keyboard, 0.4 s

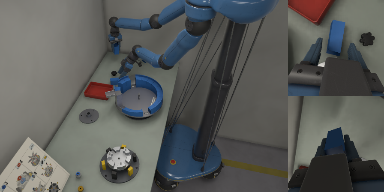R -199 1031 1648, 0 100 0, 93 0 38, 39. L -150 1089 1400, -54 82 -16, -18 7 98, 64. Base. Camera 1159, 1 68 73, 100 -2 0

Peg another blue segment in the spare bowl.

R> x39 L> a19 f38 s6 z2
